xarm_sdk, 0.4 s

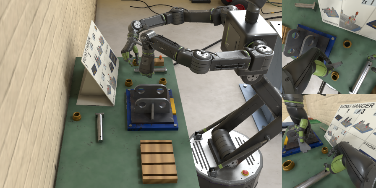R 596 -117 921, -25 56 -79, 79 59 17, 14, tips 15 26 124, 15 68 125, 7 44 75, -10 40 66, -21 39 60. L 544 20 949, -39 -43 -82, -48 -67 57, 0, tips 17 -37 124, 17 -57 125, 6 -45 63, -10 -43 56, -22 -42 51. Base. Camera 885 1622 2072, -15 -78 -61, -99 16 3
right.set_servo_cartesian([595.8, -117.5, 921.2, 168.0, -35.7, 133.9])
right.set_gripper_position(128)
right.move_thumb(15.0, 26.3, 124.3)
right.move_index(15.1, 67.9, 125.1)
right.move_middle(6.6, 43.6, 74.5)
right.move_ring(-9.8, 40.5, 66.1)
right.move_little(-21.2, 39.4, 60.0)
left.set_servo_cartesian([543.6, 20.3, 949.3, 145.1, 3.2, -37.7])
left.set_gripper_position(0)
left.move_thumb(16.8, -36.5, 124.5)
left.move_index(16.8, -56.5, 125.4)
left.move_middle(6.3, -44.8, 62.8)
left.move_ring(-10.0, -43.0, 55.9)
left.move_little(-21.8, -41.9, 50.5)
base.move(0.0, 0.0, 0.0)

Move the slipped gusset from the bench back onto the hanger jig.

right.set_servo_cartesian([595.7, -117.4, 921.2, 168.0, -35.7, 133.9])
right.set_gripper_position(126)
right.move_thumb(15.1, 26.2, 124.8)
right.move_index(15.0, 67.7, 125.1)
right.move_middle(6.6, 43.7, 74.8)
right.move_ring(-9.8, 40.7, 65.8)
right.move_little(-21.0, 39.4, 60.0)
left.set_servo_cartesian([546.8, 41.9, 950.7, 153.6, 2.0, -50.8])
left.set_gripper_position(2)
left.move_thumb(16.8, -49.5, 120.3)
left.move_index(18.7, -42.6, 119.8)
left.move_middle(6.2, -44.6, 63.4)
left.move_ring(-10.2, -43.2, 55.8)
left.move_little(-21.4, -41.9, 50.5)
base.move(-0.1, 0.0, 0.0)
